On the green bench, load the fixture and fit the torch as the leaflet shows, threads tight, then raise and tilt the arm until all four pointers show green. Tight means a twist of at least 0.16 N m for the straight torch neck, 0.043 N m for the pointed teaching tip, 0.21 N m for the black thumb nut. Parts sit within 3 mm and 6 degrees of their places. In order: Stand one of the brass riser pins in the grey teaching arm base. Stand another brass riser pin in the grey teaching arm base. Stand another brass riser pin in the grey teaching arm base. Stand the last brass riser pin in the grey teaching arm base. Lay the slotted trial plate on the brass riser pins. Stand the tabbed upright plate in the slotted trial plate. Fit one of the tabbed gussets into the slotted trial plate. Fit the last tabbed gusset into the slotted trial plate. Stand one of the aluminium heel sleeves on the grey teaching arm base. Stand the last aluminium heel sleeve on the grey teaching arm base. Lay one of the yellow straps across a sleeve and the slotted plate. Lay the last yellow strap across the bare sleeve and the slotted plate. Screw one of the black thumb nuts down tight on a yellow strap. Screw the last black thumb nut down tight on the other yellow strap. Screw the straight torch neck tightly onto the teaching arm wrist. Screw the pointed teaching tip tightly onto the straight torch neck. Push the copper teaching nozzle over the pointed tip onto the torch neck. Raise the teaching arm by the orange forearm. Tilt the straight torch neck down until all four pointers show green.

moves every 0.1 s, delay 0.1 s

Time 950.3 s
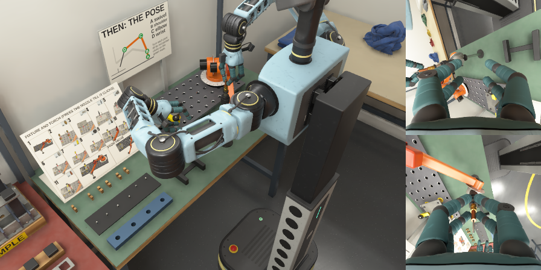C545 R524695525500600500549500413001t519491631i519508631m481512631r481489631e577629579 L478712486569567528440574470038t518527631i519473631m481473631r481527631e474666402

R502500498500510500500t500503500i500498499m500499499r500502499
R503500497500517500500t500503498i500493497m500491497r500509497
R503500496500522501500t500508495i500485492m500483493r500518493
R503500496500525501500t500514492i500477486m500475487r500525487
R503499496499526500500t500514492i500477485m500475486r500525486
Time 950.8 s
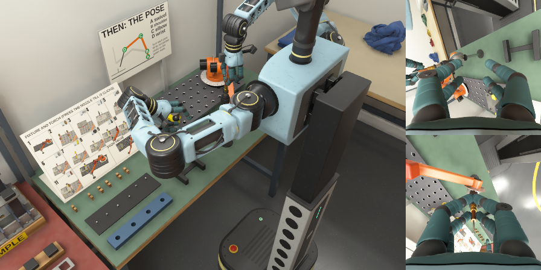C545 R524696524500600500531500405000t519494630i519505631m481510631r481490631e577628578 L478712486569567528440574470038t518527631i519473631m481473631r481527631e474666402

R502499496499526500500r500525486
R501499496500525500500
R501499496500525500500i500478486
R501499496500525500500
R501499496500524500500
